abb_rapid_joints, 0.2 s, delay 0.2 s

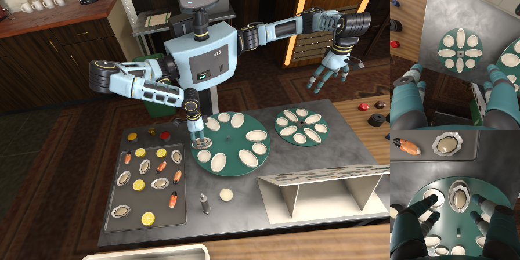R joints -39 131 39 137 -74 63 89, 339 -185 130, 1 -1 -100, -94 33 -2, 59, tips 19 -38 130, 19 38 131, -19 38 131, -19 -38 131. L joints 110 68 -88 98 -80 109 -59, 451 355 272, 0 0 -100, 0 -100 0, 112, tips 19 66 131, 19 -66 131, -19 -66 131, -19 66 131. Torso joints 656. Base. Camera 864 -310 824, -63 14 -77, 39 91 -15
T_ROB_R: MoveAbsJ [-38.9,131.5,39.1,136.5,-73.7,63.1,88.9], vmax, fine, tool0;
T_ROB_R: g_MoveTo 59.3;
T_ROB_R: Set_thumb [18.7,-37.8,130.5];
T_ROB_R: Set_index [18.6,37.7,131.1];
T_ROB_R: Set_middle [-18.6,37.5,131.1];
T_ROB_R: Set_ring [-18.6,-37.7,130.7];
T_ROB_L: MoveAbsJ [109.6,68.1,-87.6,97.6,-79.6,109.3,-58.5], vmax, fine, tool0;
T_ROB_L: g_MoveTo 111.7;
T_ROB_L: Set_thumb [18.6,66.1,131.0];
T_ROB_L: Set_index [18.6,-66.1,131.0];
T_ROB_L: Set_middle [-18.6,-66.1,131.0];
T_ROB_L: Set_ring [-18.6,66.1,131.0];
Set_torso [655.9];
Set_base [0.0,0.0,0.0];

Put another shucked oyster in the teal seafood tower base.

T_ROB_R: MoveAbsJ [-22.9,124.7,23.1,132.7,-76.6,67.1,82.7], vmax, fine, tool0;
T_ROB_R: g_MoveTo 59.6;
T_ROB_R: Set_thumb [18.7,-38.0,130.5];
T_ROB_R: Set_index [18.6,38.0,131.1];
T_ROB_R: Set_middle [-18.6,37.6,131.1];
T_ROB_R: Set_ring [-18.6,-37.6,130.7];
T_ROB_L: MoveAbsJ [109.7,68.0,-87.6,97.5,-79.6,109.4,-58.5], vmax, fine, tool0;
Set_torso [655.0];
